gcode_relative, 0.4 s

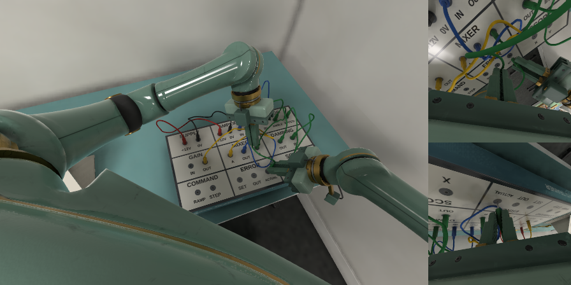R 393 -36 99, 9 63 -77, -99 13 0, 11. L 419 44 154, -25 -39 -89, -6 -91 42, 3. Base. Head 26 60. Camera 134 29 606, 45 21 -87, 43 -90 0

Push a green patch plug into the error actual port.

T1 G91 G1 X-0.9 Y0.3 Z-3.5 A0.0 B0.0 C0.0 S0.0
T2 G91 G1 X0.0 Y0.0 Z0.0 A0.0 B0.0 C0.0 S0.3
